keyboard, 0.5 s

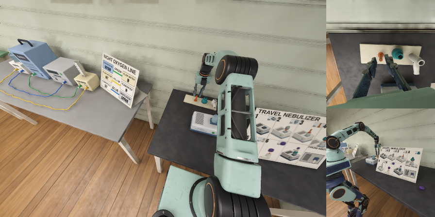R 266 627 635, 0 100 0, 100 0 -6, 30. Base. Camera 708, 0 79 62, 100 0 0

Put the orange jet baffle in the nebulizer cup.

> d1 f11
